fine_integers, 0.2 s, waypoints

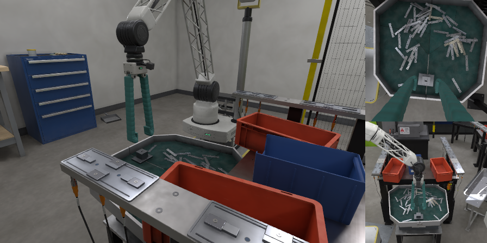R 751 74 130, -1 2 -100, 100 0 -1, 66. Camera 1304 721 510, -75 -56 -36, -61 80 1
75053,7375,13043,-22080,-22089,-171,6616

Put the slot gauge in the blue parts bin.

75109,7048,11951,-22234,-22178,-2,6616
